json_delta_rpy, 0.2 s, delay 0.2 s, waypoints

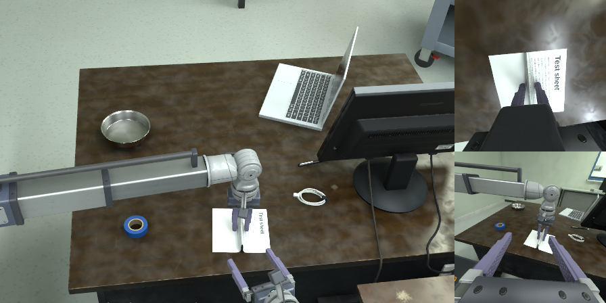R 803 17 188, -20 94 -26, 98 21 0, 80. L 829 246 13, 0 0 -100, 99 -12 0, 21. Camera 591 -715 1260, 14 70 -70, 99 -15 5

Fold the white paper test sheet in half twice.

{"right": {"position": {"x": 0.8, "y": -0.3, "z": 2.8}, "rotation": {"roll": 0.1, "pitch": 0.1, "yaw": 0.0}}, "left": {"position": {"x": 1.9, "y": -0.4, "z": 1.7}, "rotation": {"roll": -0.1, "pitch": 0.2, "yaw": -0.4}, "grip": 0.22}}
